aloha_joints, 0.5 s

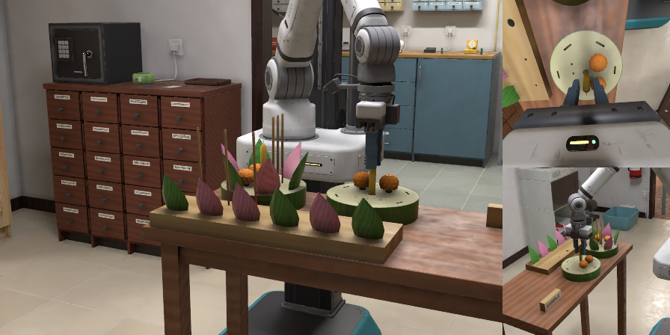R joints -41 29 104 0 47 130, 451 346 108, 0 0 -100, -100 -3 0, 25. Torso joints 455. Base. Camera 1652 672 388, -87 -43 -23, -44 90 -1
[-0.723, 0.502, 1.824, 0.002, 0.814, 2.263, 0.23, 0.455, 0.000, 0.000, 0.000]

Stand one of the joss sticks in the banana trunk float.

[-0.663, 0.415, 1.764, 0.002, 0.961, 2.202, 0.20, 0.455, 0.000, 0.000, 0.000]
